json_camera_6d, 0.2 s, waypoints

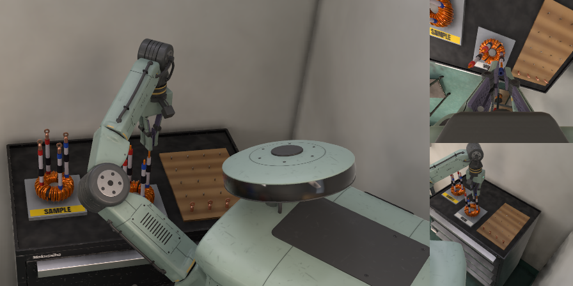R -166 -8 1843, -10 82 56, 82 -25 52, 10. Base. Camera 1244, 10 -82 -56
{"arm": {"position": [-0.166, -0.008, 1.843], "rotation": [-0.565, -0.511, 0.648, 0.819, -0.251, 0.516], "gripper": 0.010}, "base": [0.000, 0.000, 0.000]}

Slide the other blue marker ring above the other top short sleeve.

{"arm": {"position": [-0.167, -0.008, 1.843], "rotation": [-0.569, -0.515, 0.641, 0.816, -0.257, 0.518], "gripper": 0.000}, "base": [0.000, 0.000, 0.000]}
